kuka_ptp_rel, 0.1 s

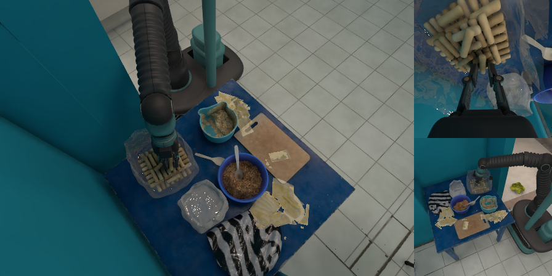R joints -57 13 92 -4 60 0, 384 474 67, 19 19 -96, -84 53 -6, 21. Torso joints 95. Camera 422 738 764, -24 -33 -91, -76 65 -4

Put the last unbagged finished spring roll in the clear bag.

PTP_REL {A1 -0.01, A2 -0.04, A3 -0.36, A4 0.02, A5 0.40, A6 -0.03}
